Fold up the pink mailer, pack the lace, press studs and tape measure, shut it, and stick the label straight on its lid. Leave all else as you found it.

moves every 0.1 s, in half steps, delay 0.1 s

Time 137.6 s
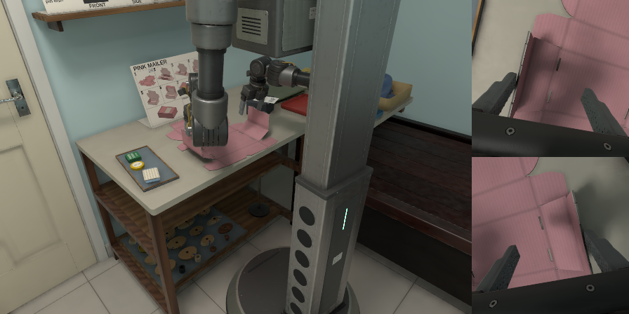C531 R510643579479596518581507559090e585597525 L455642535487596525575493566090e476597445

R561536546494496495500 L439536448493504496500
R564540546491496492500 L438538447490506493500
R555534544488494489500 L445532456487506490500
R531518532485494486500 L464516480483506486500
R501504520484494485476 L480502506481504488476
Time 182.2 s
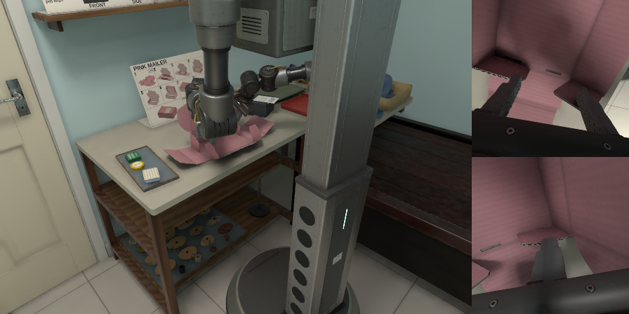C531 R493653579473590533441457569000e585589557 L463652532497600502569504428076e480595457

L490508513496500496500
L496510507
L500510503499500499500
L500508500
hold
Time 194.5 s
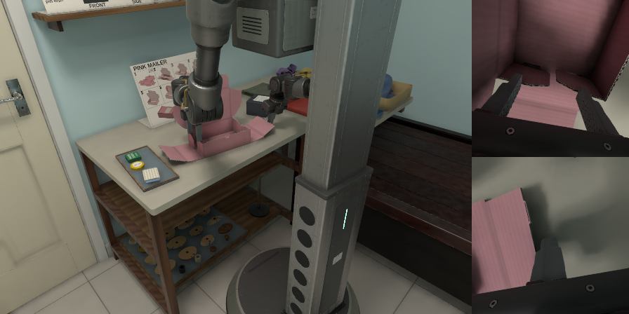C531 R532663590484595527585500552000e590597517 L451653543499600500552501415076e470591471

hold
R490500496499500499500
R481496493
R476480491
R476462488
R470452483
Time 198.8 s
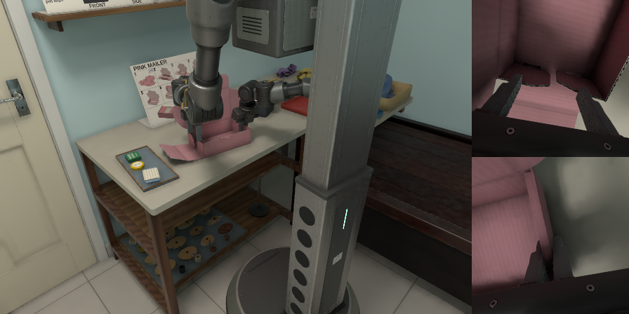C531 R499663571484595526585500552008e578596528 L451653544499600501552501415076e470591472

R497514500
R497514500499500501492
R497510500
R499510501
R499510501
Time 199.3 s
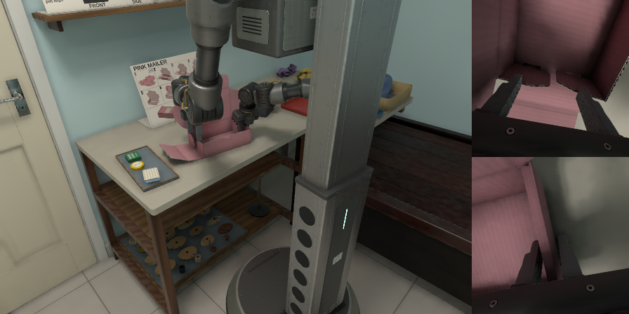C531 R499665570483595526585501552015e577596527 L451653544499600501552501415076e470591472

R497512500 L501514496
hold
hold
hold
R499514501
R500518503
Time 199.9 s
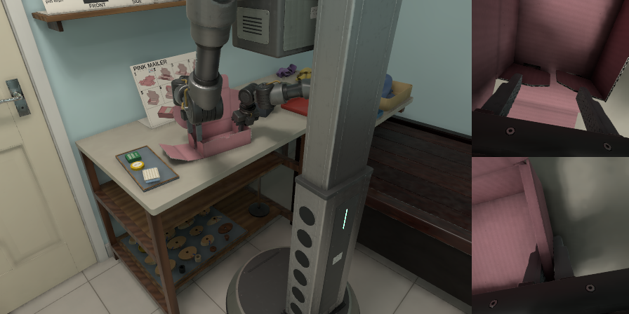C531 R499666571483595526585501552010e577596527 L451653544499600501552501415076e470590472

hold
hold
hold
hold
hold
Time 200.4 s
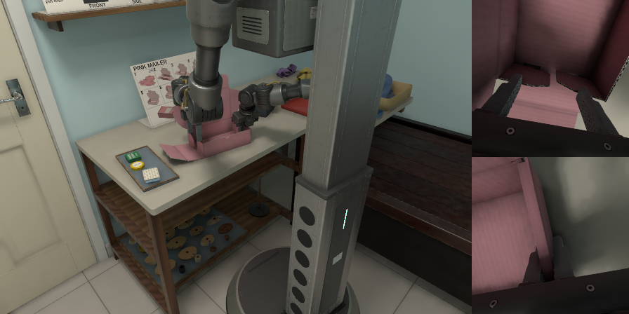C531 R499667571483595526585501552009e576596527 L451653544499600501552501415076e470590472

hold
R500498500499500501503
R500488500
R499478501
R499478501
R499486501
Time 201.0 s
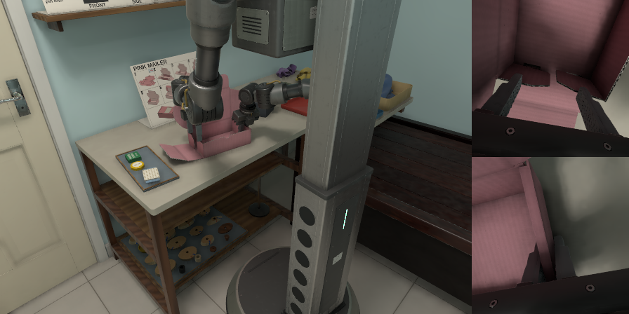C531 R499664571483595526585501552012e578596527 L451653544499600501552501415076e470591472

hold
hold
R499502501500500500494
hold
R499500501
hold
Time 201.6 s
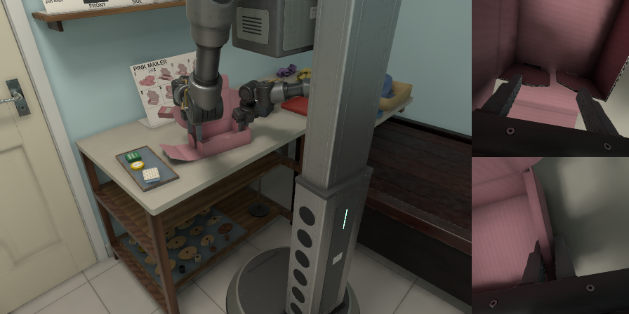C531 R499663571483595526585501552009e578596528 L451653544499600501552501415076e470591472

hold
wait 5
R497504500
R497506500499498501500
R496512502
R497516500
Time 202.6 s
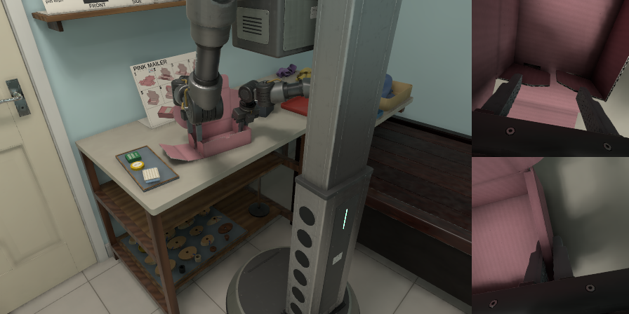C531 R499663571483595526585501552009e578596528 L451653544499600501552501415076e470590472

R497520500
R497524500
R497526500
R497528500
R497530500
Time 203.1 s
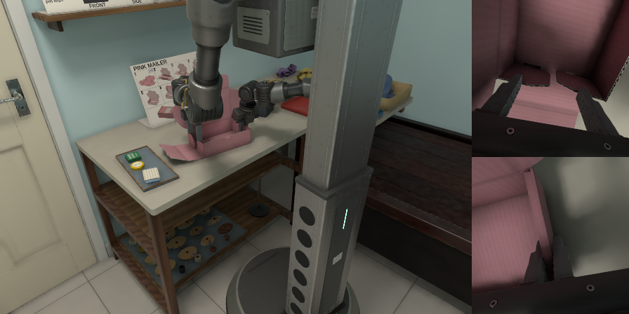C531 R499663571483595526585501552009e577596528 L451653544499600501552501415076e470590472

hold
R499528499
hold
R499528499
R499532499
R500536500
R500538500
R500536500497498500508
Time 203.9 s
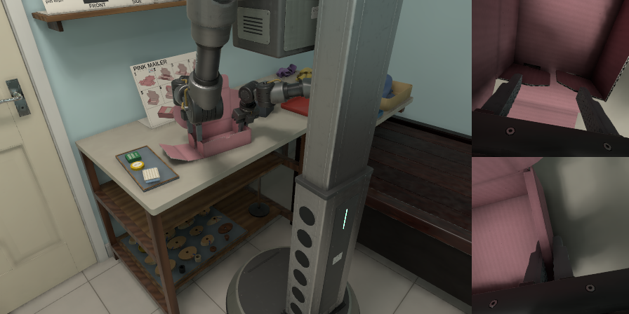C531 R499664571482595527585501552009e577596528 L451653544499600501552501415076e470590472

R501532499496500502490
R501530499497500500509
hold
R503526500
R501522501
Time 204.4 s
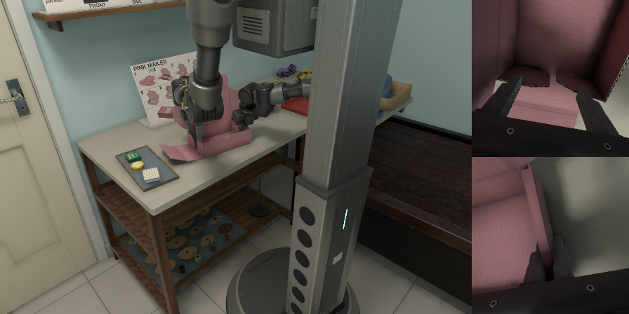C531 R499666571483595526585501552010e577596527 L451653543499600501552501415076e471591472

R501510501497500500500
hold
hold
R503498500497500500514
R503488500497500500503
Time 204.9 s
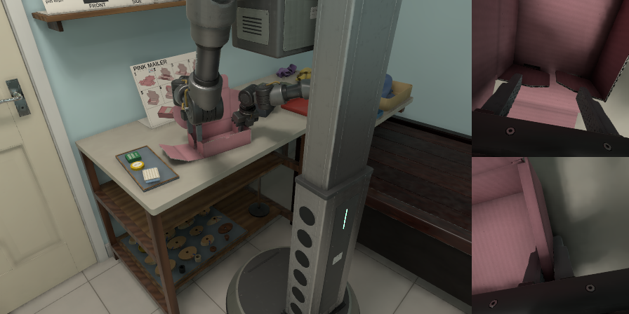C531 R499667571483595526585501552009e577596527 L451653543499600500552501415076e471591472

R503480500
R503478500
R499488499
hold
hold
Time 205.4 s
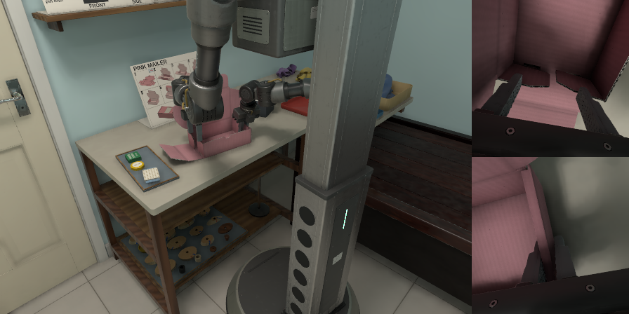C531 R500663570483595525585502552013e578596527 L451653544499600500552501415076e471591472

R499502501500498500494
hold
R499498501
hold
R499500501499500501497
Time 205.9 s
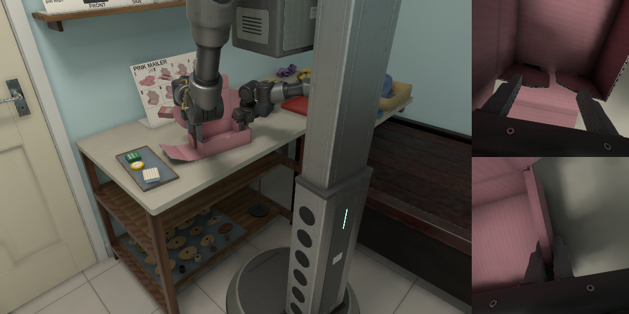C531 R500663571483595525585501552009e578596528 L451653544499600501552501415076e471591472

R499500501500500503497
R499500501500500503497
R499500501499500501497
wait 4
R497504500
R496506499
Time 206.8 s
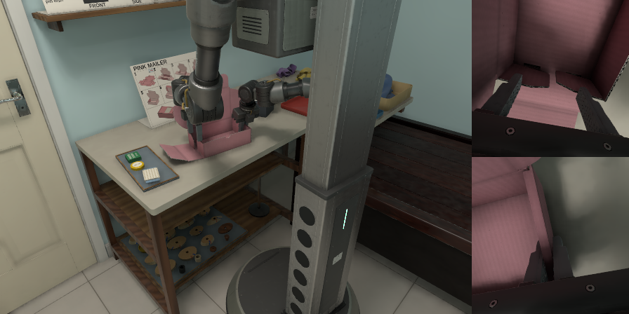C531 R500663571484595526585500552008e578596528 L451653544500600501552501415076e471591472

R496510499
R496514499
R496518499
R496520499
R496524499
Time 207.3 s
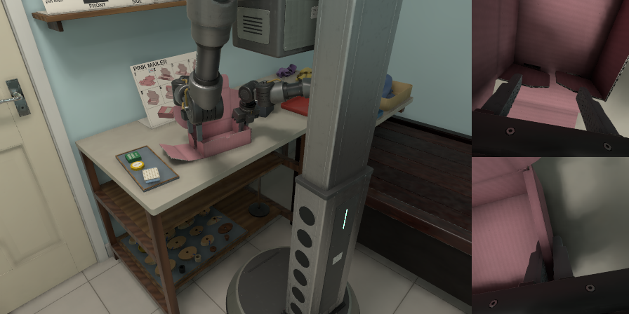C531 R500663571483595526585501552008e577596528 L451653544499600501552501415076e470590472

R496526499
hold
R497528500
hold
hold
R497532500
R497536500
R497538500499498501509
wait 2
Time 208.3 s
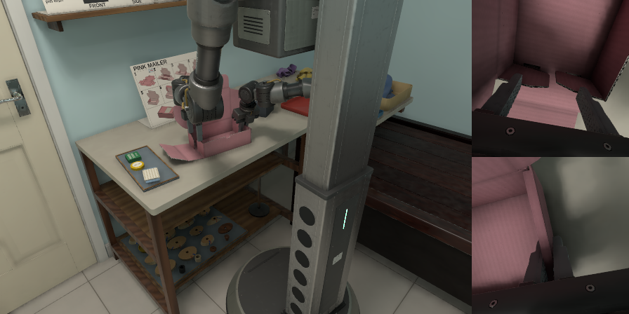C531 R500664571483595526585501552009e577596528 L451653544499600501552501415076e470590472

hold
hold
hold
hold
hold
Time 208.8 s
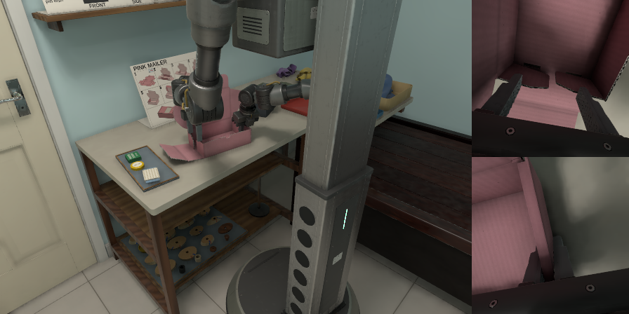C531 R499667571483595526585501553009e576596527 L451653543499600501552501415076e471591472

R499496499499500501514
R497488500
R499488501
hold
hold
hold
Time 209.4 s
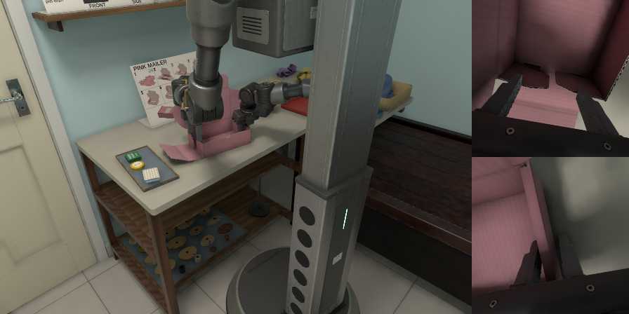C531 R500665571482595526585502553023e577596527 L451653543499600501552501415076e471591472

R496476502
R496450502500500497500
R497436503497500494500
R497440506494500492500
R495446509486500489500
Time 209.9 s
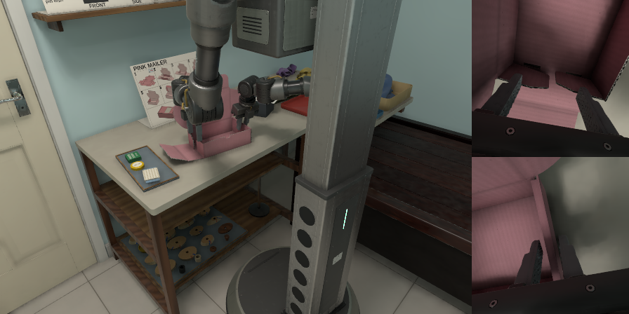C531 R499657571484595525585501553023e579596530 L451653543499600501552501415076e471591472

R492456512481500488476
R492476506484500491500
R493496502
R497510497
R499516499
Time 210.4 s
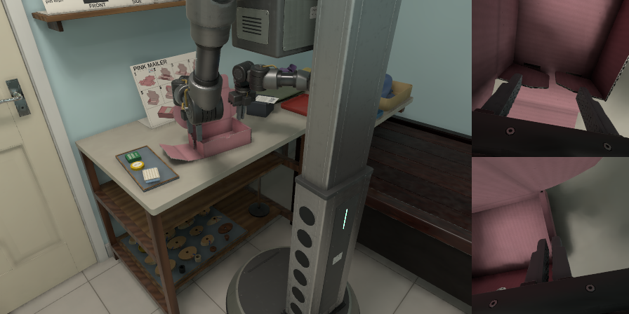C531 R498647572491599514585500553000e573594533 L451653543499600501552501415076e471591472

R499520499
R497520500
R497518503
R499516501 L501510496499500499503
R499518501 L501486490499498499503
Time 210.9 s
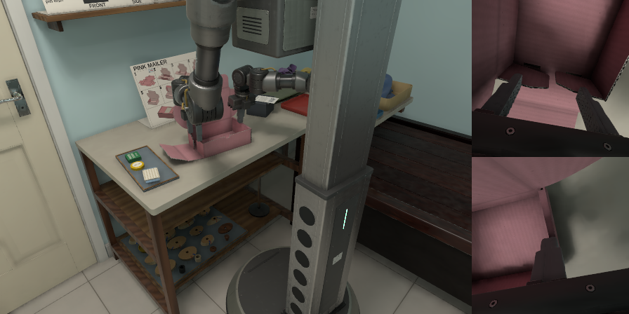C531 R498651572491599514585500553000e572594532 L451653543499600501552501415076e471591472

R500522503 L498462482500492497487
L488458481507470498500
L478470479510448498473
L470478480511436497500
L465480481513434495488
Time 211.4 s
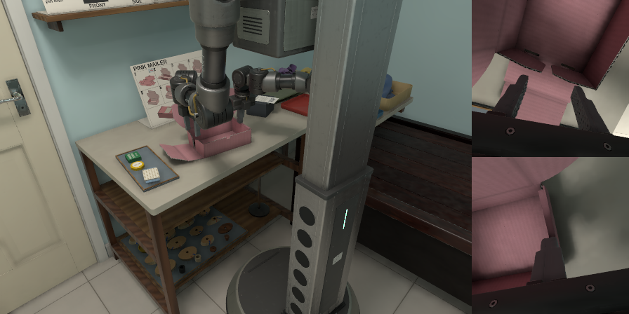C531 R497652572491599514585500553000e571594531 L448645538500600506573504431052e479593466

L465482481514436497500
L465484481514436497488
L464488480513436498500
L458496477513436498489
L447512472514436497500
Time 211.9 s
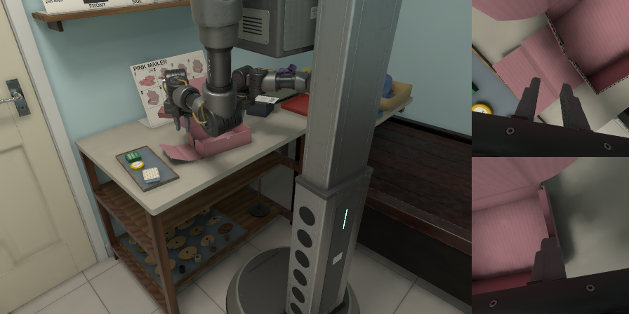C531 R497652572491599514585500553000e571594532 L440641533497598517597507479029e483595460

L437526468514438497490
L431536462514436497500
L430542464511438497494
L441558469510448498500
L456570480508462500500
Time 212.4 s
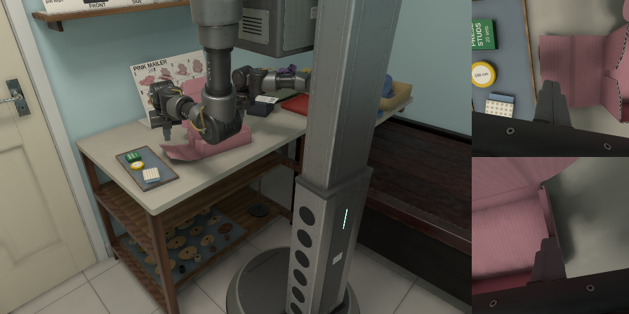C531 R497652572491599514585500553000e571594532 L423648523487596525591502541000e481596451

L476574491504480498500
L489568500
L497544503
hold
hold
